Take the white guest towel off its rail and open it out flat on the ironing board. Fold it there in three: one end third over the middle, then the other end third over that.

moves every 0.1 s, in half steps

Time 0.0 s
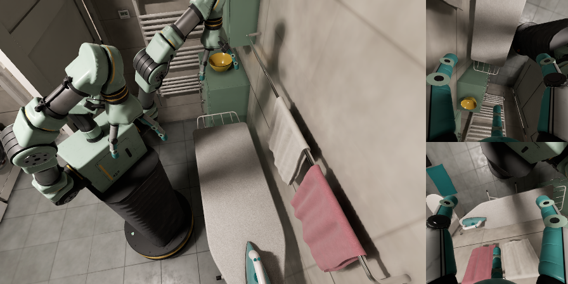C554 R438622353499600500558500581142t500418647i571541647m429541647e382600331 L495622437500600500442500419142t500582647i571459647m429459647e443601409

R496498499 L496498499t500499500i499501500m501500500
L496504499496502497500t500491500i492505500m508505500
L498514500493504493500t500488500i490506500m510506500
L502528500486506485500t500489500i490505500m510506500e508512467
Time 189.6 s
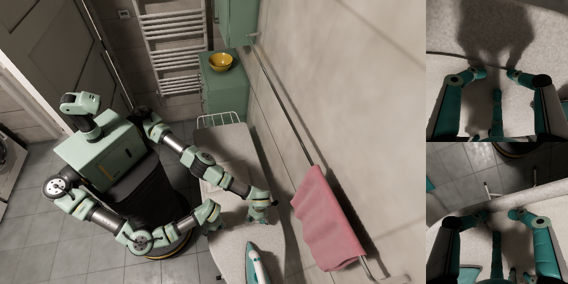C554 R487776330500600501560499580043t500472647i527515647m474515647e421718302 L541776339504600498575496434042t500527647i525486647m474486647e478696371

R499504504t500505500i495498500m505498500 L491504506t500495500i495502500m505502500
Rt500505500i495498500m505498500 L491504506t500495500i495502500m505502500
R501504504t500505500i495498500m505498500 L490504508t500495500i495502500m505502500
R501504506t500505500i494498500m506498500 L488504510t500495500i495502500m506502500
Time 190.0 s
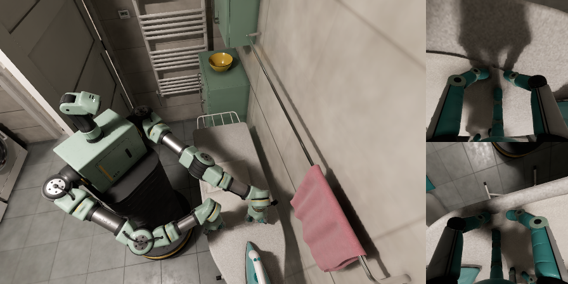C554 R487776330500600501560499580035t500478647i524512647m475512647e422717303 L540776340504600497575496434033t500521647i522488647m475488647e478695370

R503504509t500505500 L488504510t500495500i494502500m507501500
R503504509t500505500i494498500m506498500 L488504510t500495500m507501499
Rt500505500i494498500m507499500 L488504510t500495500i494502499m507501499
R501504506t500505500i494499500m507499500 L490504510t500495500i494502500m507501500
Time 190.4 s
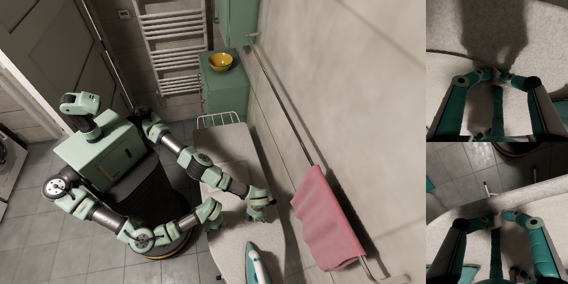C554 R488776331500600501560499580025t500485647i520509647m479509647e422717304 L539776341504600497575495434022t500515647i517492647m479491647e476692367

R501504506t500505500i493499499m508499499 L490504510t500495500
R501504508t500505500i493498499m503502499 L490504508t500495500i495501500m507501500
Rt500505500m502502499 L490504508t500495500i494502500m503498499
R499502506t500505500i495498500 Lt500495500i494502500
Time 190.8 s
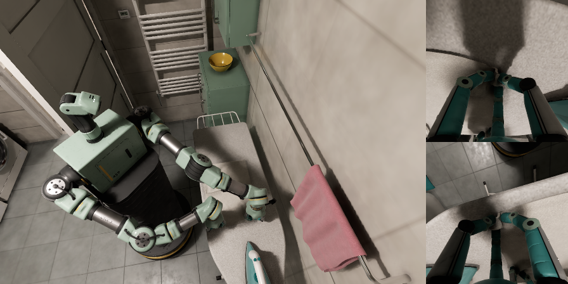C554 R489776332500600501560499580016t500491647i515507647m481509647e423717305 L539776341504600497575495434014t500510647i513494647m481493647e475691366

Rt500505500i495499500 Lt500494499i494502499
Rt500506500i494499500 Lt500493499i497500499
R498502502t500507499i498501499 Lt500495498i494502498m505501499
Rt500504498i495499498m503500499 Lt500492496i489505495m509504497
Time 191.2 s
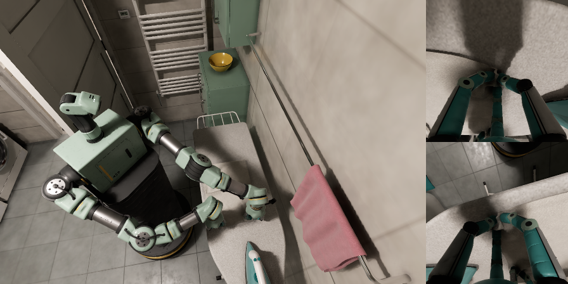C554 R489776332500600501560499580013t500494648i514507647m481510647e423717305 L539776341504600497575495434011t500508648i512494648m483491646e474690366

Rt500508496i490496496m508496498 Lt500490494i486507493m512506495
Rt500510494i486493494m512494495
L493504505
hold
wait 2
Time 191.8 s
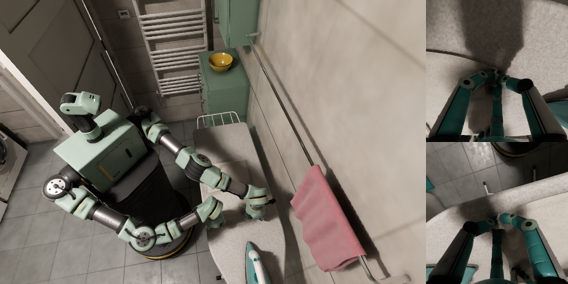C554 R489776332500600501560499580008t500495647i513507647m486508645e423717305 L539776342504600498575495434008t500508647i512494647m487493645e474690365

Rt500512494i485491492m511494495 Lt500488493i484509491m511506494
R498500502t500519488i475486484m520488488 Lt500480488i474514483m520511487
R497492506499492496500t500526481i467481474m528484479 L493494507498496502500t500473481i466519473m528516478
R498482510499484492500t500527481 L490484510495490503500i466519472
R498474514500476490500t500526481m527484479 L489474514493488503500m527515479e497484493
R497466518502472490500i468481474 L489468516493486503500i467519473e495482493
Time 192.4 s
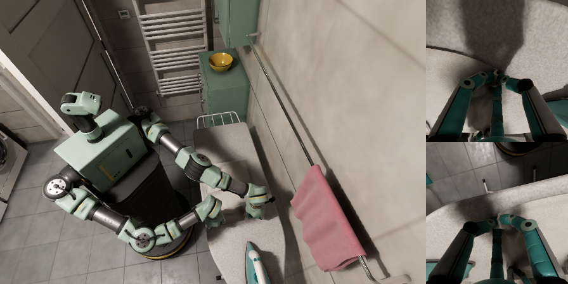C554 R489775333503600501554498584005t500496647i512507646m488507645e423717304 L538775343503600496577495437005t500507647i510494647m489494644e474688364

R497464518502472488500 L487464514493486503500
R497464518500470488500 L487464514491486503500
R496464522498468486500 L490462521489490502500
R494464525497462483500 L491462527488494500500
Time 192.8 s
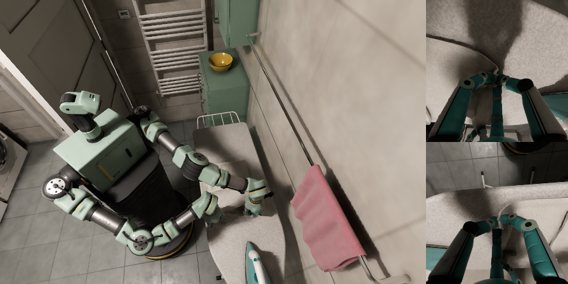C554 R489769337509600502539494592005t500496647i511508646m488507645e422716302 L537770345502600492582494443005t500507647i510494647m489494644e472682363

R493462529497460481500 L490460533484496497500
R491464529498458479500 L490460535484496497500
R491464529498458479500 L488460534482496497500
R491464529496456479500 L490462535482498497500
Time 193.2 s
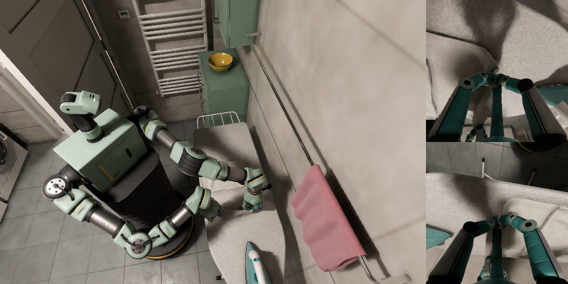C554 R489764341519598504517493598005t500496647i511508646m488507645e420716299 L536764350503598483583488446005t500507647i510494647m489494644e471672363

R490464531496456479500 L490462535482498497500
R493466529498458479500 L492464533484498497500e502472511
R492474521498470486500 L494472523e501488504
hold
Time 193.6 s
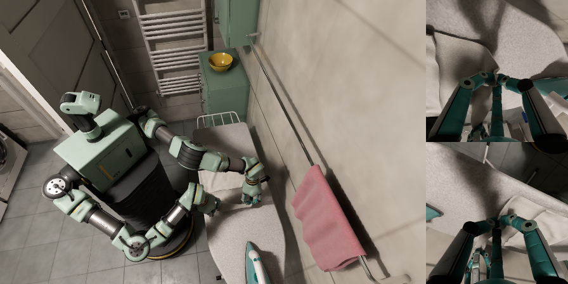C554 R488759346529595508493494600005t500496647i511508646m488506645e419717297 L535758355505596474583482448005t500507647i510494646m489494644e471665364

hold
hold
hold
L496498501498500500500
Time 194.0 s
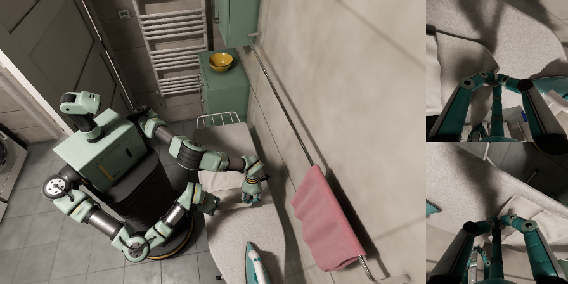C554 R488758346530595508491494599005t500496647i510509646m488506645e418717297 L535758355505596474583481448005t500507647i510494646m489494644e471665364

hold
hold
hold
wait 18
R496494511495488491500 L496492513494498499500
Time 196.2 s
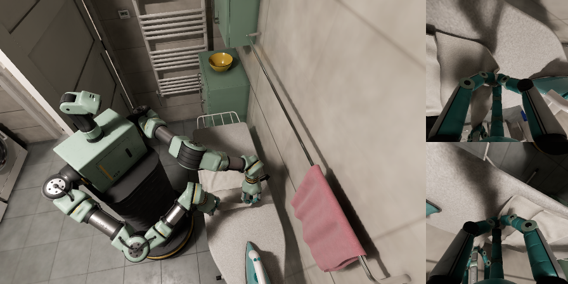C554 R488758346530595508491494599005t500496647i510509646m488506645e418717297 L535758355505596473583481448005t500507647i510494646m489494644e471665364

R496492524489476484500 L494488525489498496500
R494488533486464477500 L494484535485498495500e511486518
R493486537482460475500 L491482539483498495500e510492514
R493486537482460475500 L491484539482498497500e513496517
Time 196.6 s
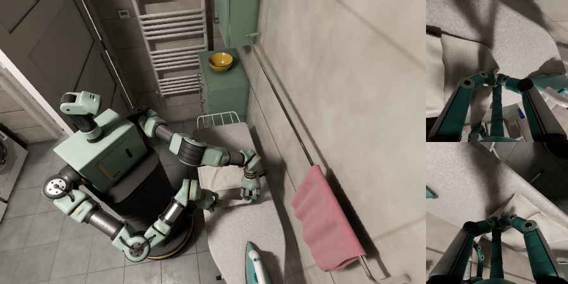C554 R488757351538592507475502597005t500496647i510509646m487506645e418719298 L534756359507594467583476451005t500507647i510494646m489494644e472662366

R492486535482460475500 L493482539482498497500e513496517
R492486535484460475500 L493482537482498497500e515498517
R492488535484460475500 L493484539483496495500e517498519
R494486535484460475500 L491482539483496495500e517498519
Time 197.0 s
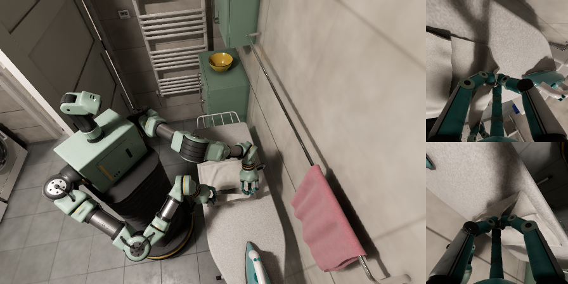C554 R488755357548587508455516588005t500496647i509509646m487506645e417722298 L534754365510590458584470454005t500507647i510495646m489494644e474661369

R493486537484460475500 L491482539483496495500e517502519
R493486537484460475500 L491484539482498497500e521502522
R493486537484460475500 L491484539482498497500e521506522
R494486535482462475500 L493484541483498495500e522506524
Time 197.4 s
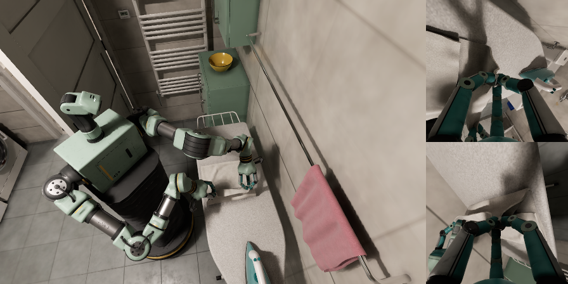C554 R487753363558581513440531574005t500496647i508510646m487505645e416725299 L533751371513585449584463459005t500507647i510495646m489494644e476660372

R494488535482462475500 L493486541483498495500e523504529
R492494535480464474500 L491492539483498495500e525508529
R492500535476468473500 L491496537483498495500e527510531
R492508533472472473500 L490504535483498495500e527518529
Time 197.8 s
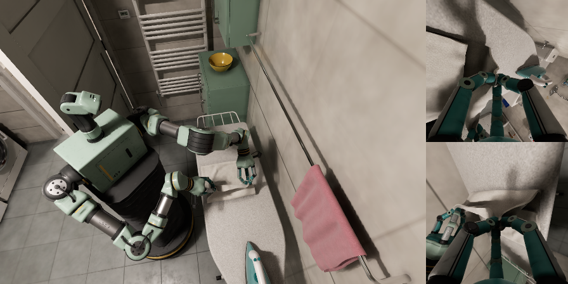C554 R487752368566574517433547557005t500496647i508510645m487505645e415726299 L532750378516580442583457464004t500507647i510495646m489494644e480660377

R492512535472472473500 L490508535483496495500e527522531
R492512533472474473500 L490508533483498495500e527524533
R492510531472474473500 L490508535483496495500e528524535
R492510531470474472500 L490508535483498495500e528526535
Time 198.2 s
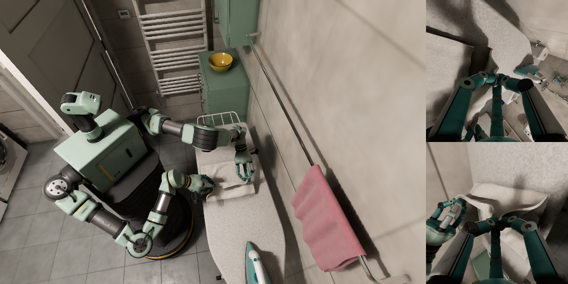C554 R487754374574566516434565538005t500496647i507511645m486504645e415729302 L531752383519573435582452470004t500507647i510495646m489494644e484663382

R492510531470472472500i473478476 L490508535483498495500i468518474e530526538
R492512533470472472500 L492510535483498495500
R492512531472472473500 L492508533483498495500
R494512533473474471500 L492510535483498495500
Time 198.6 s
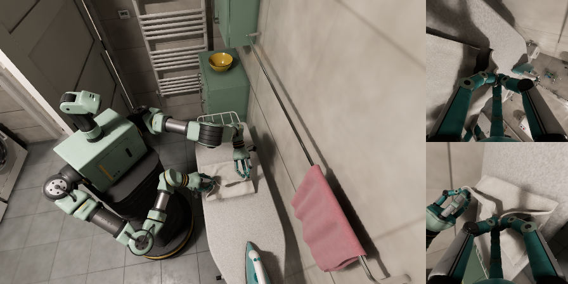C554 R486756379580557518441579516005t500496647i506511645m486504645e415729303 L530753388522566428581447475004t500507647i510495646m489494644e489665389

R494512532473474471500 L490510535483498495500
R494510532472474473500 L490510535483498495500
R492510531470474472500 L490508535483498495500
R492512531470478474500 L490510533485498495500
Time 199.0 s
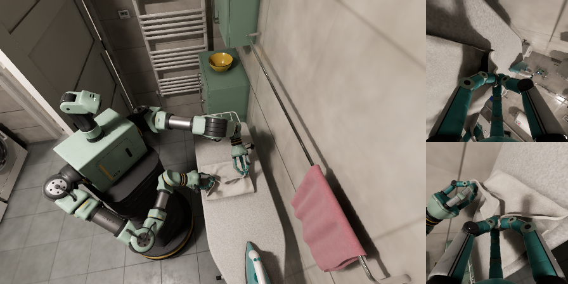C554 R486758384586547522453588495005t500496647i505511645m486503645e416729304 L529755394524558422580443482004t500507647i510495646m489494644e493667399

R490516533470482474500 L492510533485496495500
R490516533472486475500 L490514535487498496500
R490516533472488475500 L492514535487498496500
R490518533472488475500 L491516537487498496500
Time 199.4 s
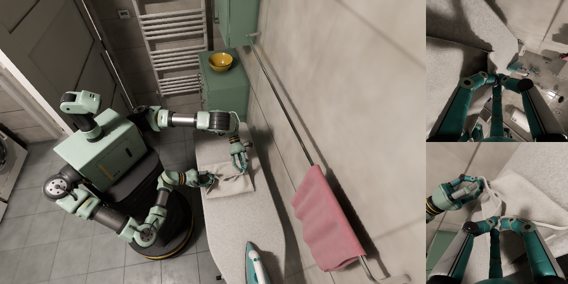C554 R485761390590538523467591476005t500495647i505511645m485503645e417731308 L529757399527551418579440488004t500507647i510495646m489494644e497670409

R490518533470488474500 L492514535487498496500
R490518535470488474500 L492514535487498496500
R490518533470488474500 L490514535487498496500
R490518533472490475500 L490514535485498493500
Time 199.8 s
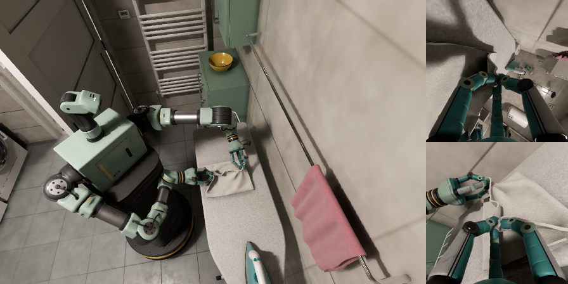C554 R484764395593529523482590459005t500496647i504512644m485502644e418732314 L528760405529545415577437493004t500507647i510495645m490494644e499674419

R490518531472490475500 L489516537485498493500
R490516533472490475500 L491516537487498494500e504540556
R490516531472488477500e503512529 L490514535487498496500e502546535
R492510523 L492510525
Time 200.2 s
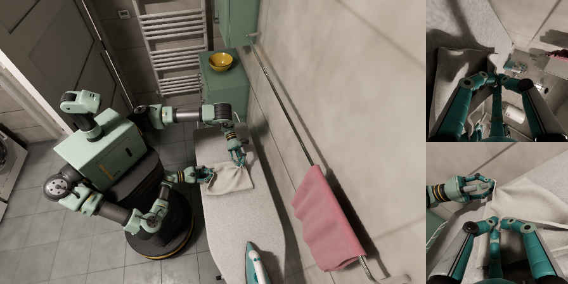C554 R483767401595520525497583445005t500496647i503512644m486502644e419734319 L527763411531537412575434499004t500507647i510495645m490494644e500680429

L494504513494498499500
R496498501496498497500
hold
hold
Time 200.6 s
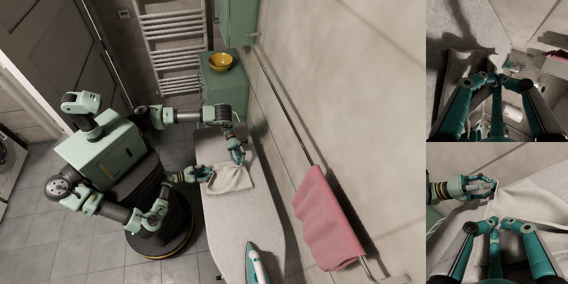C554 R483768402595518526501581441005t500496647i503512644m486502644e418735320 L526764412532535412575434501004t500507647i510495645m490494644e500682430

hold
hold
hold
L499498496
hold
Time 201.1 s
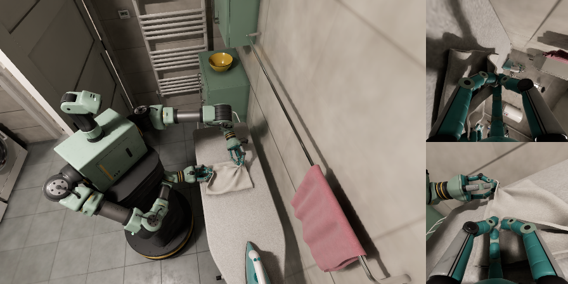C554 R483768402595518526501580441005t500496647i503512644m486502644e418735320 L527764412532535412575434501004t500507647i510495645m490494644e500682430

hold
L498496498
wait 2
R493496503508502503500 L497496504500500502500
R488496508517502507500 L497496508501500504500
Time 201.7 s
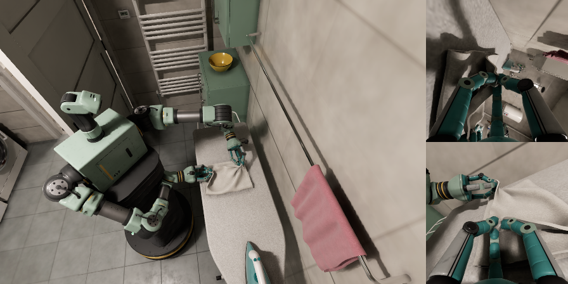C554 R483768402595518526501581441005t500496647i503512644m486502644e418735320 L527764412532535412575434501004t500507647i510495645m490494644e500682430

R486494512525504510500 L496496511501498504500
R483494513528504511500 L496496511503498507500
R484494511528504511500 L496494511
R484494509527504511500 L498494512503498507500
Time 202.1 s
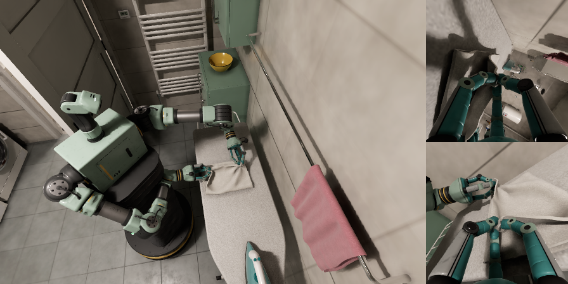C554 R481767404594520527495588453005t500496647i503512644m486502644e416739321 L527764414531537412577437501004t500507647i510495645m490494644e500682430

R489496506519502507500 L496494509501498504500
R493496505511502504500
L498496502
hold
